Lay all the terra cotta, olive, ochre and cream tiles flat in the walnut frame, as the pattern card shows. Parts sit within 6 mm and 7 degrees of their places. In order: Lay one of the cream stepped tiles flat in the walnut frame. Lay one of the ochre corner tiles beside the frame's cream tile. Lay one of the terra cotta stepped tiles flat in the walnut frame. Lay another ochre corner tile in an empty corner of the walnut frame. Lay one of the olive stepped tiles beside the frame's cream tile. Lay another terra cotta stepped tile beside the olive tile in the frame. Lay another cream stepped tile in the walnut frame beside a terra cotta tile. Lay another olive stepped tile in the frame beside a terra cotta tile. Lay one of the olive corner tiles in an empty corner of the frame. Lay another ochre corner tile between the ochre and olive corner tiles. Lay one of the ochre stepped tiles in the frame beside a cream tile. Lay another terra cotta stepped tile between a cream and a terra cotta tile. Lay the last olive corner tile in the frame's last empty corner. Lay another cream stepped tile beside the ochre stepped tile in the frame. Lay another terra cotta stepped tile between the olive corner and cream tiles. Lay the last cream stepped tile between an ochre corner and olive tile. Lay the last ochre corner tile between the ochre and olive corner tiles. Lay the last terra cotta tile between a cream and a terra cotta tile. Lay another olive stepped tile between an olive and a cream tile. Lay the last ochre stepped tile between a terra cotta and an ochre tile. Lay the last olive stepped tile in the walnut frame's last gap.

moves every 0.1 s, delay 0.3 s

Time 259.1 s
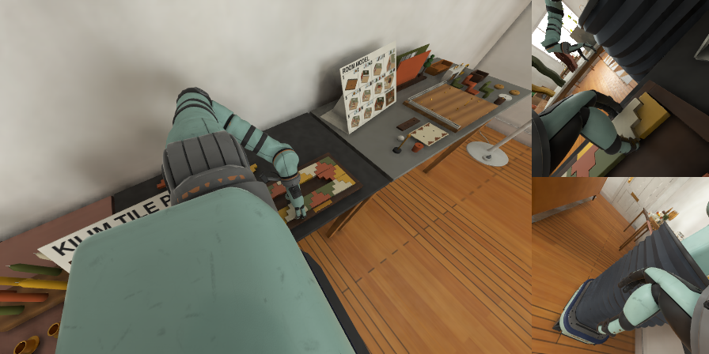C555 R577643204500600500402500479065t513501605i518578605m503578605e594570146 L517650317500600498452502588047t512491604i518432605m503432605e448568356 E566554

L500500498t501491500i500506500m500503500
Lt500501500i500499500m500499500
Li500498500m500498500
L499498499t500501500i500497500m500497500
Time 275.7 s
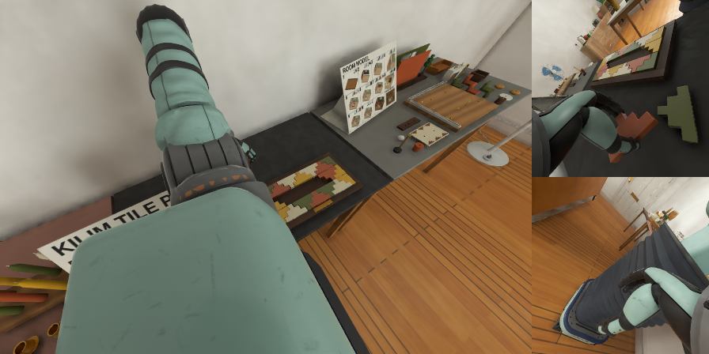C555 R577643204500600500402500479065t513501605i518578605m503578605e594569146 L472643369499600500401499515047t513491605i517432605m503432605e449529355 E566554

L537498461500525500500
L534498458499524500500
L532498457499523500500
L528500460500521500500
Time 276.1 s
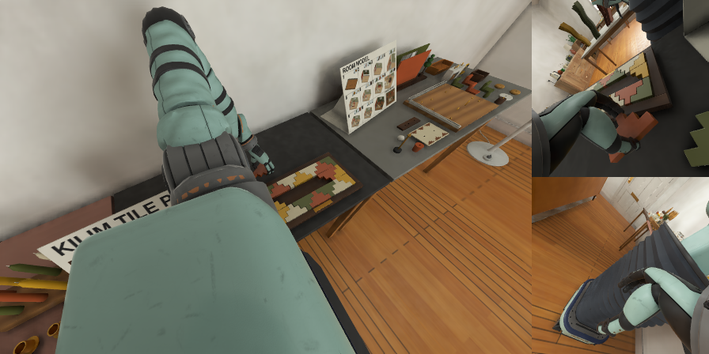C555 R577643204500600500402500479065t513501605i518578605m503578605e594569146 L490643355500600500415500553047t513491605i517432605m503432605e450531356 E566554

L523502465500518499500
L516502472500513499500
L510501480500509500500
L505500490500505500500
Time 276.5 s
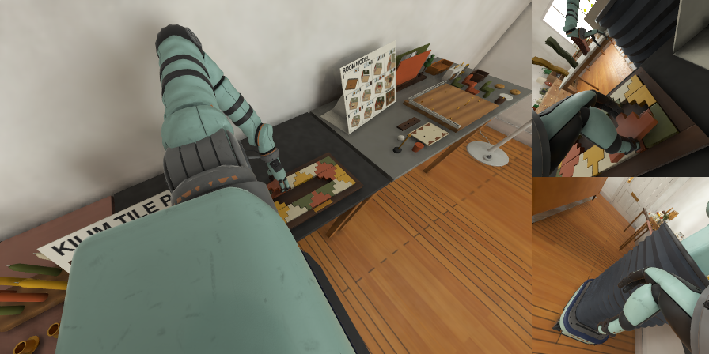C555 R577643204500600500402500479065t513501605i518578605m503578605e594569146 L504643338499600500438500578047t513491605i517432605m503432605e452539359 E566554

hold
L499498499
hold
hold
